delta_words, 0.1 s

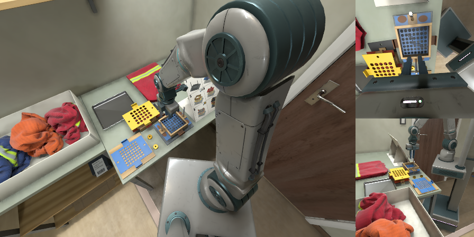R -45 553 376, -1 100 0, 62 1 -79, 16. Base. Head 6 57. Camera 703, 0 84 54, 100 0 0

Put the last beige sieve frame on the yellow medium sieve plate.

R right 39 down 5 near 25 tipaway 0 B500500500
